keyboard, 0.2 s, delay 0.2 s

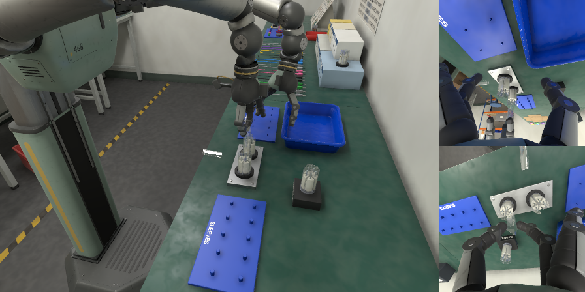R 61 412 664, 1 100 -7, 41 7 91, 15, tips 0 -18 145, 23 96 135, 0 15 146, -23 94 136. L 169 462 813, -23 93 -30, 80 0 -60, 105, tips 0 62 145, 23 -102 129, 0 -61 147, -23 -102 129. Base. Camera 568, -2 58 81, 100 3 0

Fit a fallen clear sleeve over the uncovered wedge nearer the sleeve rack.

R> f2 w1 e2 x15
